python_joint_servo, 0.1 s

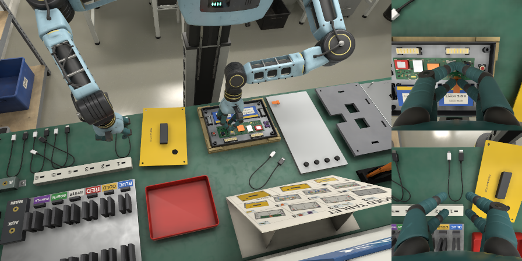R joints 73 80 -95 101 88 -83 -70, 361 -423 941, -25 -1 -97, -2 100 0, 31, tips 19 -24 131, 19 24 131, -19 24 131, -19 -24 131. L joints 63 15 -105 106 -137 80 11, 351 -12 862, 26 1 -97, 1 -100 0, 0, tips 18 3 129, 19 -5 130, -19 -8 130, -19 9 130. Torso joints 801. Base. Camera 797 -270 1631, -49 14 -86, 20 98 5
right.servo_j([1.276, 1.400, -1.653, 1.765, 1.531, -1.450, -1.219])
right.gripper.move(0.031)
right.move_thumb(0.019, -0.024, 0.131)
right.move_index(0.019, 0.024, 0.131)
right.move_middle(-0.019, 0.024, 0.131)
right.move_ring(-0.019, -0.024, 0.131)
left.servo_j([1.094, 0.269, -1.841, 1.844, -2.398, 1.392, 0.193])
left.gripper.move(0.000)
left.move_thumb(0.018, 0.003, 0.129)
left.move_index(0.019, -0.005, 0.130)
left.move_middle(-0.019, -0.008, 0.130)
left.move_ring(-0.019, 0.009, 0.130)
torso.move(0.801)
base.move(0.000, 0.000, 0.000)

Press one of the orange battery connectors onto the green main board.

right.servo_j([1.276, 1.400, -1.653, 1.764, 1.532, -1.450, -1.220])
right.move_index(0.019, 0.023, 0.131)
right.move_ring(-0.019, -0.023, 0.131)
left.servo_j([1.090, 0.274, -1.846, 1.841, -2.408, 1.380, 0.192])
left.move_thumb(0.018, -0.023, 0.109)
left.move_index(0.019, 0.035, 0.094)
left.move_middle(-0.019, 0.031, 0.097)
left.move_ring(-0.019, -0.030, 0.098)
